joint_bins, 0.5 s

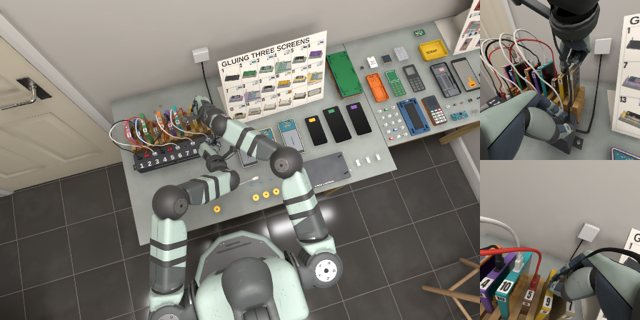R joints 108 2 57 57 40 -1 0, 694 13 158, 11 44 -89, 96 -28 -2, 0, tips 12 31 105, 14 44 105, 6 38 52, -8 36 47. L joints 117 -12 49 95 62 26 80, 568 -32 111, 49 -44 -75, -67 -74 0, 4, tips 12 -28 105, 13 -51 106, 6 -38 53, -8 -36 47. Torso joints 697. Base. Camera 185 6 1253, 25 -10 -96, -28 -96 2

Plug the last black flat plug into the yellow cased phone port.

131 128 129 129 130 127 129 0 125 119 133 126 135 132 128 128 128 128 128 128 128 128 128 129 129 128 129 0 128 128 128 128 128 128 128 128 128 128 128 128 128 128 128 128
